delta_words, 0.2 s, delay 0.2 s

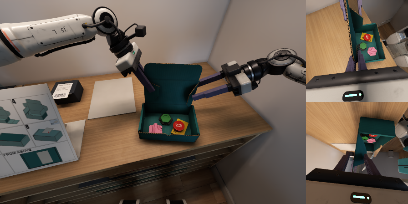R 167 328 346, -84 53 7, -9 -2 -100, 56. L -8 323 363, 50 87 -6, -8 -3 -100, 8. Base. Head 0 49. Camera 496, 0 75 66, 100 0 0

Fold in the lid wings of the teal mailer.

R left 13 away 3 tipaway 0 close 40 L right 1 near 1 tipaway 0 close 8 B500500500
